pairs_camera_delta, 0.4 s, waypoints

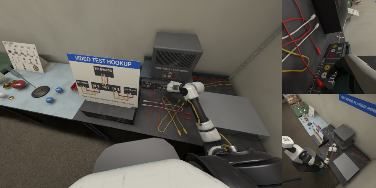R 229 -31 741, 14 3 99, -97 -19 14, 11, tips 15 28 124, 15 66 125, 7 43 74, -10 40 66, -21 39 59. Base. Head -9 52. Camera 661, 0 -60 -80

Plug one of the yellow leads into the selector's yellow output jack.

position x=+68 y=+57 z=-40 rotation rx=+5.4 ry=+17.6 rz=+19.5 grip=+1 thumb thumb_x=+0 thumb_y=+0 thumb_z=+0 index index_x=+0 index_y=+0 index_z=-1 middle middle_x=+0 middle_y=+0 middle_z=+0 ring ring_x=+0 ring_y=+0 ring_z=+0 little little_x=+0 little_y=+0 little_z=+0 | base forward=+0 left=+0 turn_left=+0.0
